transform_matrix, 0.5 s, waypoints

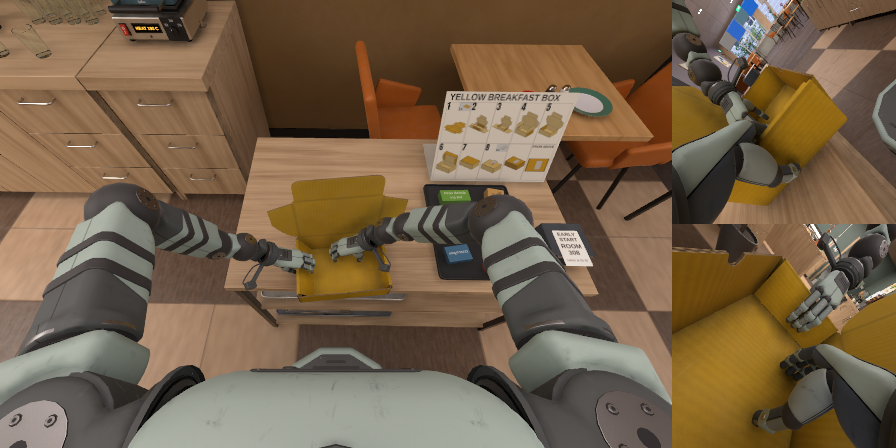R 454 -34 754, 1 1 -100, 5 100 1, 61, tips 13 2 104, 18 76 105, 4 74 105, -11 77 102. L 409 114 770, 1 -10 -99, -10 99 -10, 36, tips 13 -31 104, 18 -80 105, 3 -79 105, -11 -79 102. Base. Head 0 60. Camera 118 1 1554, 50 0 -87, 0 -100 0
right matrix: -0.999 0.048 0.014 0.454 0.048 0.999 0.010 -0.034 -0.014 0.011 -1.000 0.754; gripper: 0.061; thumb: 0.013 0.002 0.104; index: 0.018 0.076 0.105; middle: 0.004 0.074 0.105; ring: -0.011 0.077 0.102
left matrix: -0.995 -0.097 0.010 0.409 -0.097 0.990 -0.102 0.114 0.001 -0.103 -0.995 0.770; gripper: 0.036; thumb: 0.013 -0.031 0.104; index: 0.018 -0.080 0.105; middle: 0.003 -0.079 0.105; ring: -0.011 -0.079 0.102
base: 0.000 0.000 0.000
head: 0.000 1.046

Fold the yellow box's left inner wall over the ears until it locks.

right matrix: -0.999 0.048 0.008 0.451 0.048 0.999 -0.002 -0.038 -0.008 -0.002 -1.000 0.743; gripper: 0.060; thumb: 0.013 0.004 0.104; index: 0.018 0.075 0.106; middle: 0.004 0.076 0.105
left matrix: -0.995 -0.097 0.002 0.410 -0.097 0.994 -0.044 0.116 0.002 -0.044 -0.999 0.766; gripper: 0.031; thumb: 0.013 -0.036 0.105; index: 0.018 -0.078 0.106; middle: 0.003 -0.078 0.106; ring: -0.010 -0.078 0.102
